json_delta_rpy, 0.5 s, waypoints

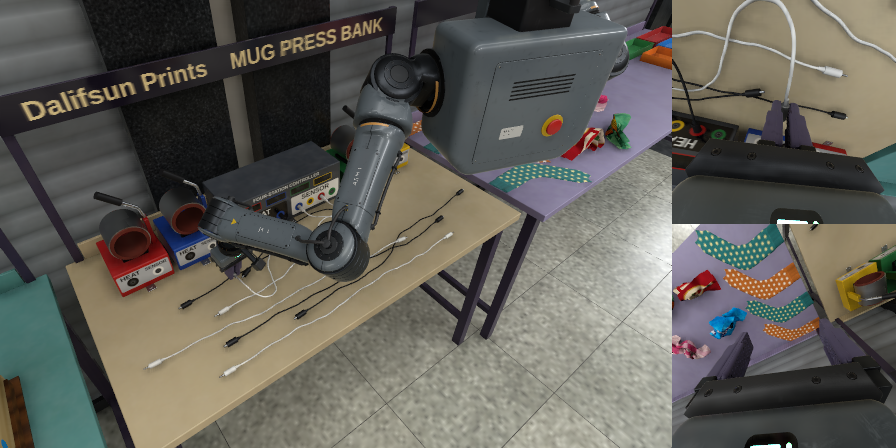R 541 -375 1342, 0 0 -100, 0 100 0, 94. L 118 623 883, 23 11 -97, -47 88 -1, 11. Base. Camera -694 587 1730, 71 -22 -66, -30 -95 0

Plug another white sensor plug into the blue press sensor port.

{"right": {"position": {"x": 0.1, "y": 0.5, "z": 0.1}}, "left": {"position": {"x": 92.8, "y": 20.2, "z": -26.0}, "rotation": {"roll": 0.0, "pitch": 0.0, "yaw": -7.2}, "grip": 0.00}, "base": {"forward": -0.1, "left": 0.0, "turn_left": 0.0}}
